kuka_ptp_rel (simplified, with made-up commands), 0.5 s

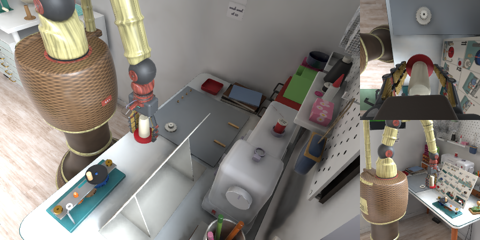R joints 10 15 41 106 -1 18 -96, 460 -78 865, 0 -1 -100, 100 -6 0, 80. Torso joints 287. Base. Camera 821 -559 1542, -29 64 -71, 87 49 8

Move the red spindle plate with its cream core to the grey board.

PTP_REL {A1 -14.90, A2 3.09, A3 -0.08, A4 -3.11, A5 -0.23, A6 0.00, A7 15.12}
GRIP(70.0)
